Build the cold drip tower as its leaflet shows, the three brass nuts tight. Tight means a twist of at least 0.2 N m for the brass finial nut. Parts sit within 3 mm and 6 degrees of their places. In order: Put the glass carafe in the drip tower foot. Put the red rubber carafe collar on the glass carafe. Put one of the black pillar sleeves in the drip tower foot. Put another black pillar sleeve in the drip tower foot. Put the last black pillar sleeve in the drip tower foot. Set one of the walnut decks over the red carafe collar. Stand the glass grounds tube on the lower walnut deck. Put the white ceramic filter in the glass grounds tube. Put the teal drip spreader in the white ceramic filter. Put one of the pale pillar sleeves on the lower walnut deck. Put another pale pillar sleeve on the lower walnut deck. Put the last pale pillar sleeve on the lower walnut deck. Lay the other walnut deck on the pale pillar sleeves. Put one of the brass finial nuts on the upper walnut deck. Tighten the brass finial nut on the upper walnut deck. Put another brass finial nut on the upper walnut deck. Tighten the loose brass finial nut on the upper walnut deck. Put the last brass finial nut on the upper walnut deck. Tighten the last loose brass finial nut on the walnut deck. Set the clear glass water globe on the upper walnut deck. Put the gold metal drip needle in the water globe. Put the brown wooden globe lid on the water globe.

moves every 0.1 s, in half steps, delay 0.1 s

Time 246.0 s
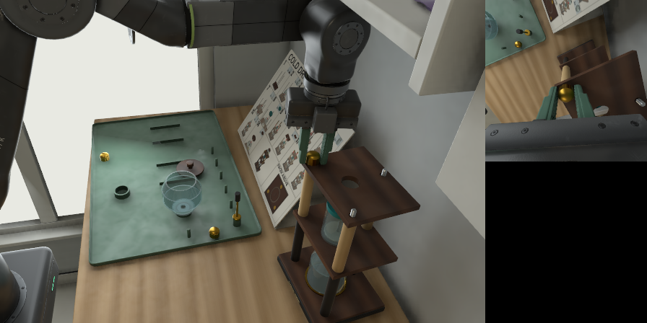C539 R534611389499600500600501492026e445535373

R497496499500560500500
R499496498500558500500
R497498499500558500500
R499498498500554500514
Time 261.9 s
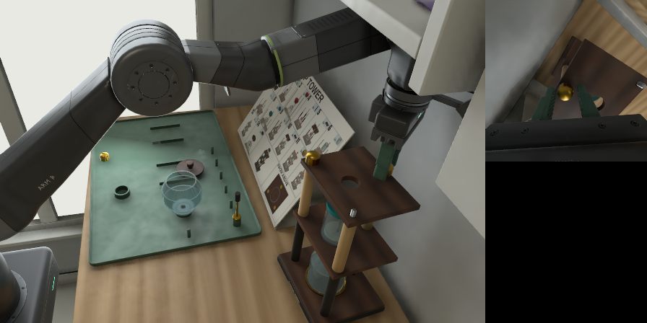C539 R564609381501600500441500419035e471560373

R498498501500500500465
hold
hold
hold
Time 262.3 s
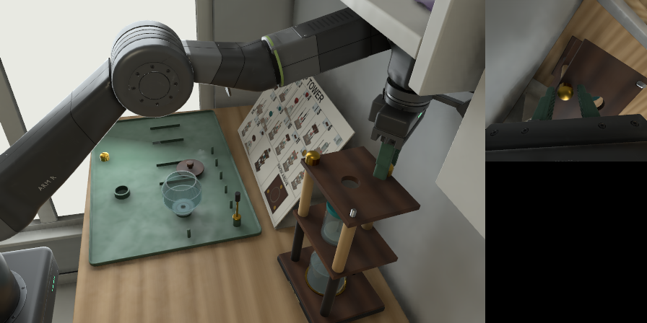C539 R564608381501600500441500419035e472561373

hold
hold
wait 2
R497500499500546500500
R497500499500592500500
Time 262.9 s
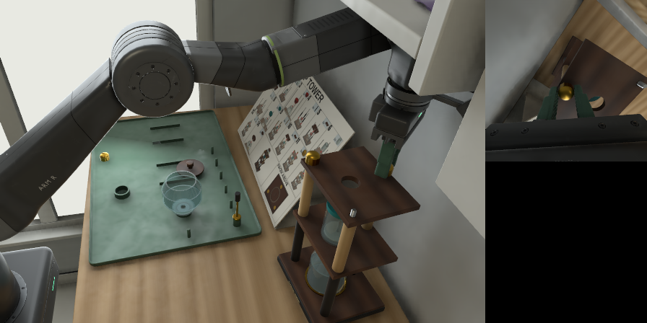C539 R564608381501600500441500419025e472561373

R497500499500610500500
R497500499500610500500
R497500499500610500500
R495500498502610499500
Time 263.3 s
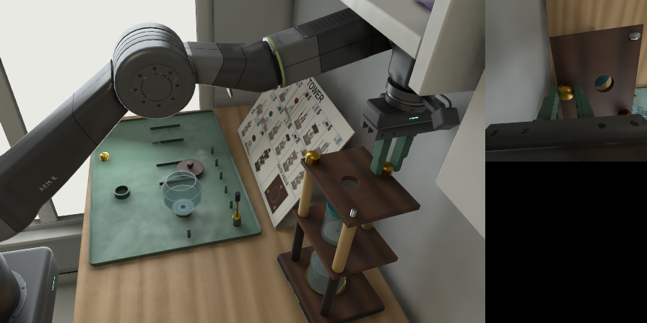C539 R564608381500600499402500481025e472562374

R495500498501610497500
R495500498500610500500
R496500500500610500500
R496500500500610500500
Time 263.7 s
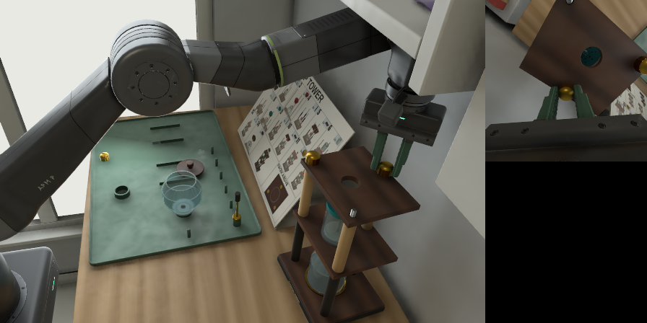C539 R564609381501600499426501567024e472561373

R496500500500610500500
R496500500500610500500
R497500499500610500500
R497498499500610500500
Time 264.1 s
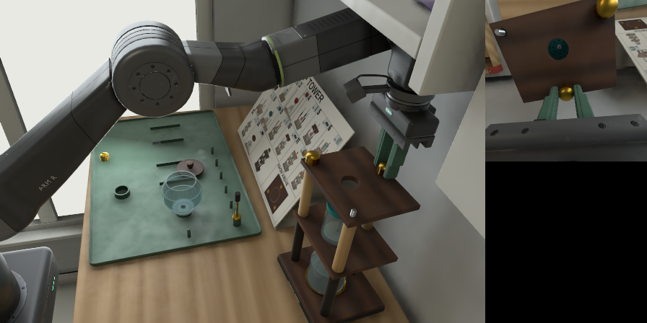C539 R564609381500600499488501599024e472561374

R497498499502610499500
R497498499501610497500
R497498499499610498500
R497498499500610500500
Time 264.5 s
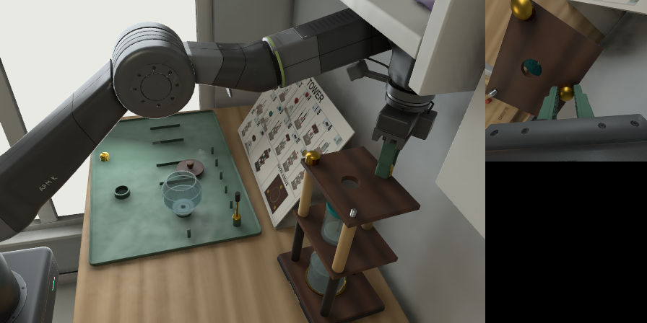C539 R564609381500600499565501576024e472561374

R497498499502610499500
R497498497501610497500
R497500497499610498500
R497500497500602500515
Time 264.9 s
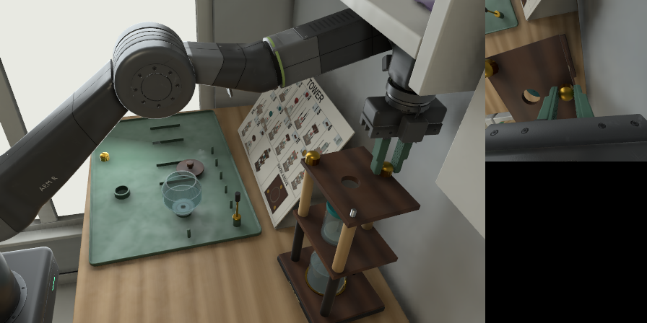C539 R564609381500600500600500504024e472561373

R497500497500564500511
R497500497499524498500
hold
R497498499500492500500
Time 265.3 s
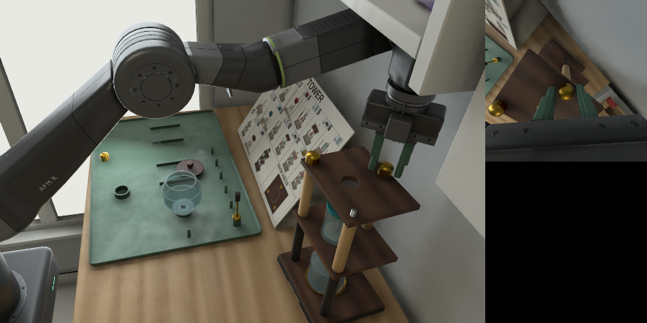C539 R564609381500600500590500456039e472561373

R498498501500450500500
R498498501500406500500
R496498502500386500500
R496498502500384500500
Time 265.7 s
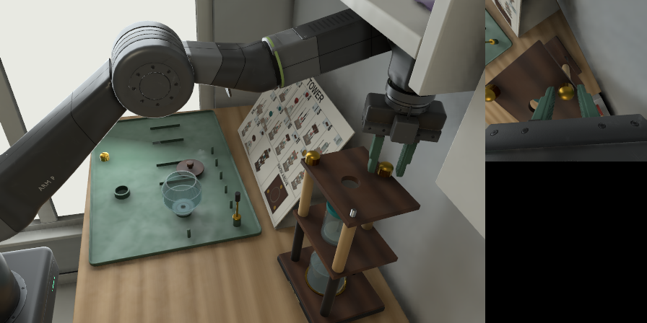C539 R564609381500600500600500501035e472561373

R497500499498384501500
R497500499498382501500
R497500499500382500500
R497498499501382502500
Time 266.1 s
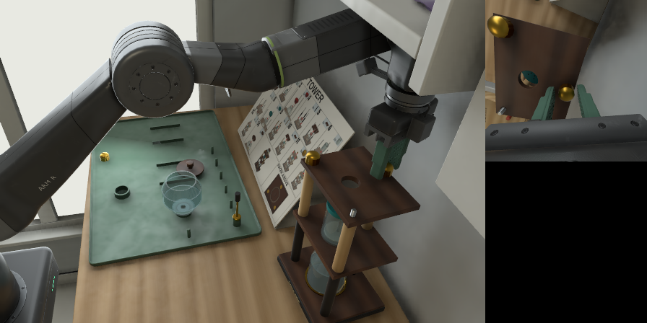C539 R564609381500600499571501570035e472561374

R497496497498382501500
R497498499500384500500
R496498500500384500500
R497498499500382500500
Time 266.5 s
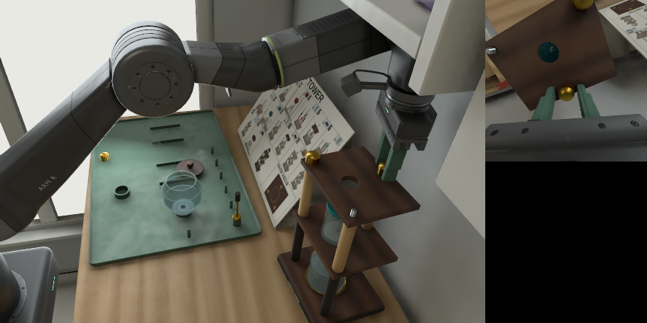C539 R564609381500600499492501600035e472561373

R497498499498382501500
R499498498498382501500
R498498501500382500500
R497500499500384500500
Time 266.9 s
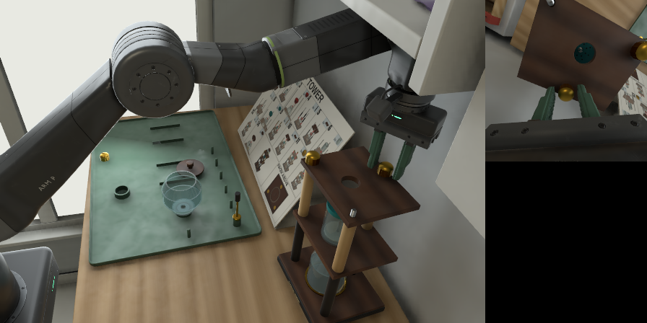C539 R564609381500600499412501547035e472561373

R497500499500384500500
R497498499500382500500
R497498499500382500500
R496498500500392500465
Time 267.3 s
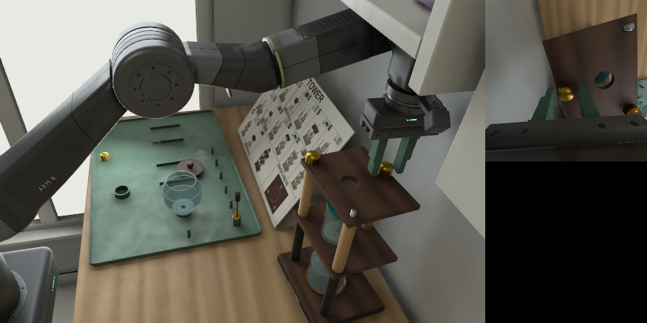C539 R564609381501600500407501462035e472561373

R498498501500432500500
R498498501500474500500
hold
hold
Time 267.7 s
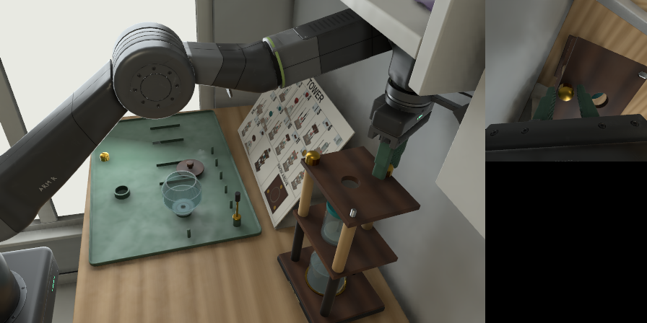C539 R564609381501600500431500428026e472561373

hold
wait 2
R496498500500550500500
R496498500500598500500
R496498500500616500500
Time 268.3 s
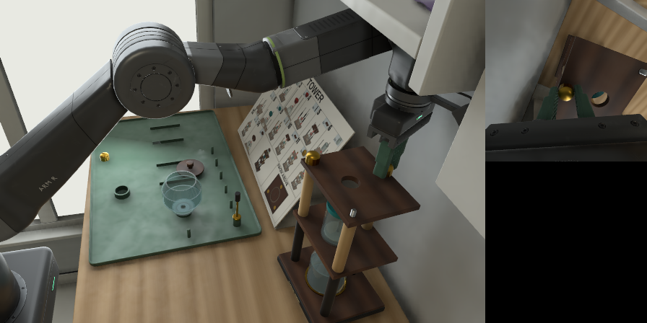C539 R564609381501600500421500439025e472561373

R495498498500618500500
R495498498500618500500
R496498500500618500500
R496498500500618500500
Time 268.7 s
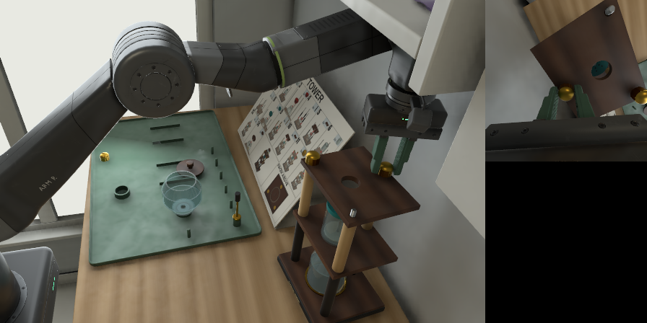C539 R564609381500600499402500521025e472561373

R496498500499616498500
R496498500499616498500
R496498500500618500500
R496498500500618500500
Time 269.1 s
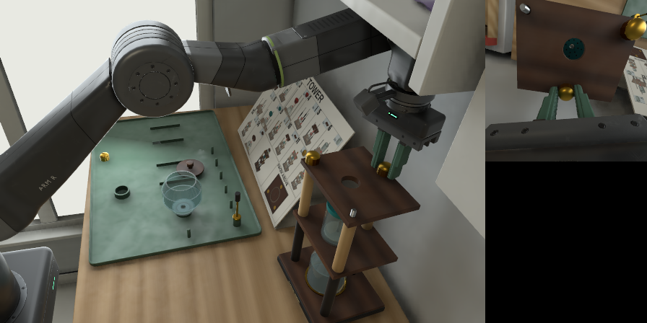C539 R564609381500600499464501593025e472561373

R496498500500618500500
R496498500502618499500
R496498500502618499500
R496498500500618500500
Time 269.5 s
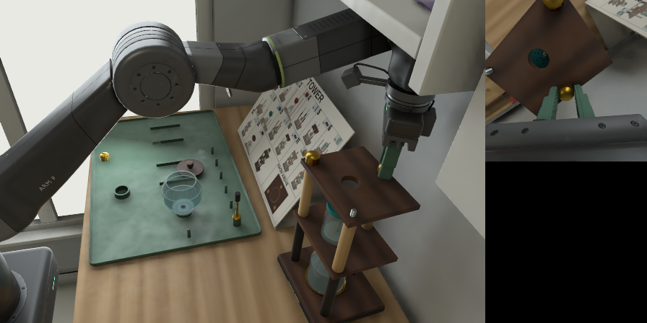C539 R564609381500600499549501587025e472561373

R496498500500618500500
R496498500502616499500
R496498500502616499500
R496498500500618500500
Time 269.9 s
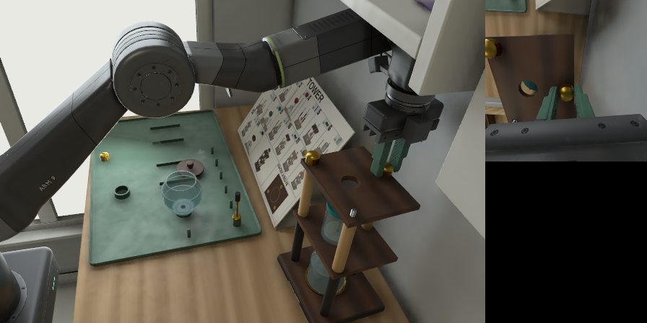C539 R564609381500600500596500528025e472561373

R496500500500610500515
R496498500500568500510
R496498500500524500500
hold
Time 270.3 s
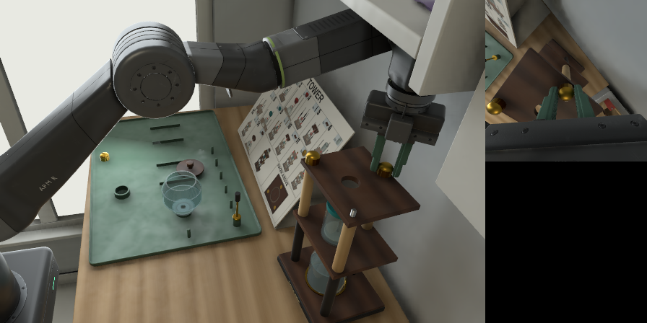C539 R564609381500600500590500456025e472561373

R496498500500500500500
hold
R499500498500492500500
R497500499500450500500
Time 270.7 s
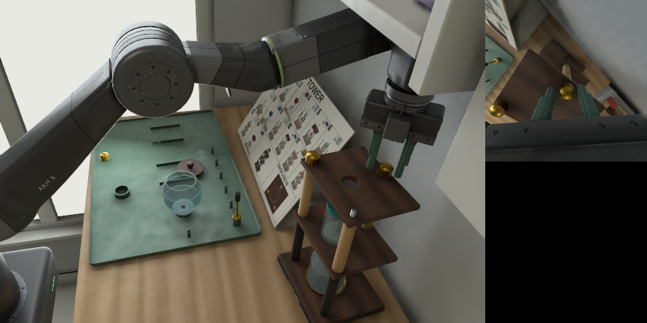C539 R563609381500600500590500455035e472561374

R497500499500408500500
R498498501500388500500
R497498499500382500500
R497498499500382500500
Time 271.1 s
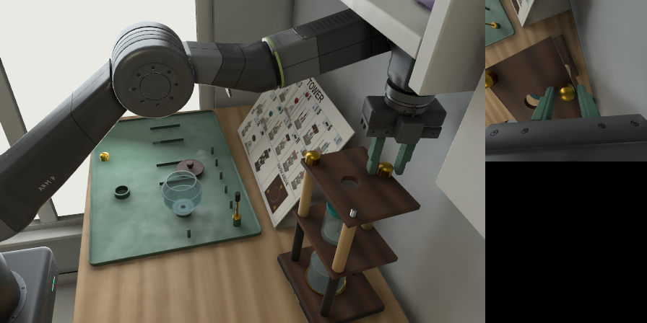C539 R564609381500600500598500522035e472561374

R497498499500382500500
R497498499500382500500
R496498500500384500500
R495498498498384501500
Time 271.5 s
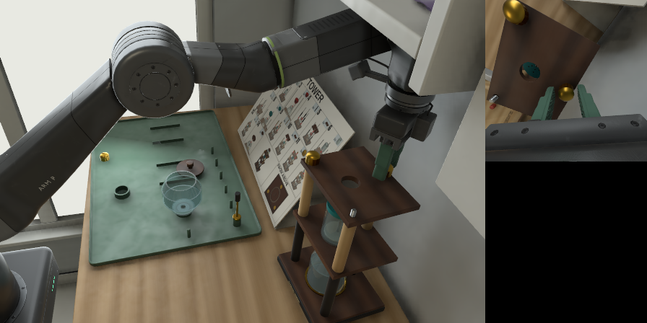C539 R564609381500600500554500584035e472561373

R497498499498382501500
R498500501500382500500
R497500499500384500500
R497498497500384500500
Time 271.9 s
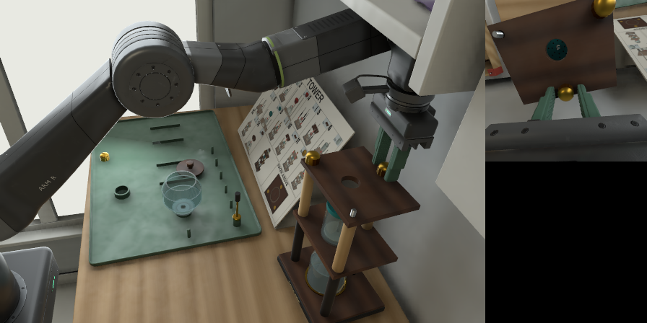C539 R564609381500600499470501595035e472561373

R497498499500382500500
R497498499500382500500
R497498499498382501500
R497498499498382501500
